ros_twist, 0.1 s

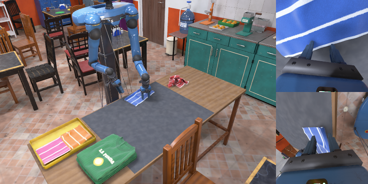R 368 -182 879, 49 18 -85, -87 0 -50, 40. L 527 -15 815, 0 0 -100, 34 94 0, 54. Base. Camera 1748 -1108 1981, -64 53 -56, 65 76 -3

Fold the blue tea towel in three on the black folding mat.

right_twist: {linear: {x: 0.000, y: 0.000, z: 0.000}, angular: {x: 0.00, y: 0.00, z: 0.00}}
right_gripper: {position: 0.040}
left_twist: {linear: {x: 0.000, y: 0.000, z: 0.025}, angular: {x: 0.00, y: 0.00, z: 0.00}}
left_gripper: {position: 0.054}
cmd_vel: {linear: {x: 0.000, y: 0.000}, angular: {z: 0.00}}
